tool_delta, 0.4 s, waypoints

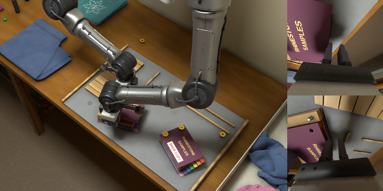R -69 1276 936, 1 100 1, 31 -1 95, 19. L -113 1277 796, 0 100 0, -31 0 -95, 18. Base. Camera 2185, 0 81 58, 100 0 0

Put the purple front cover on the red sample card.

R510497500501500500501 L490496501501501500501 B500500500
